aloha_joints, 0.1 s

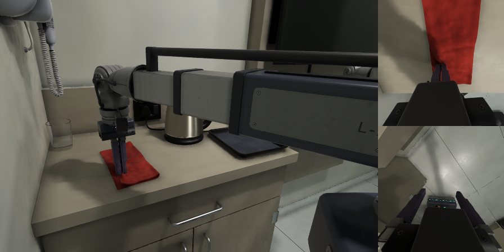R joints -18 161 209 0 -90 18, 784 64 18, 0 0 -100, 0 -100 0, 80. L joints 74 87 89 1 -91 -23, 213 722 18, 1 -1 -100, 78 -63 1, 3. Torso joints 687. Camera -216 395 328, 90 29 -34, 32 -95 3
[1.288, 0.087, 0.089, 0.011, -1.580, -0.397, 0.04, -0.308, 0.161, 0.209, 0.000, -1.572, 0.308, 1.00, 0.687]

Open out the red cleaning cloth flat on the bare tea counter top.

[1.258, 0.083, 0.085, -0.053, -1.552, -0.366, 0.00, -0.308, 0.161, 0.209, 0.000, -1.572, 0.308, 1.00, 0.687]
